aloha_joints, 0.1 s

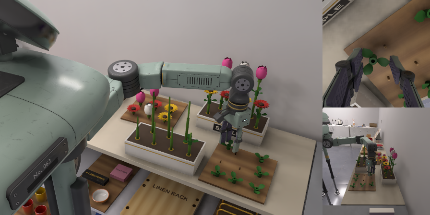R joints -2 98 87 81 83 94 141, 682 -373 55, 0 -1 -100, -65 -76 0, 44. Torso joints 602. Base. Camera -278 -447 799, 79 27 -55, 35 -94 4
[-0.029, 1.706, 1.518, 1.416, 1.447, 1.637, 2.460, 0.36, 0.602, 0.000, 0.000, 0.000]

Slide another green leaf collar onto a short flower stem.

[-0.021, 1.763, 1.481, 1.398, 1.399, 1.693, 2.400, 0.33, 0.602, 0.000, 0.000, 0.000]
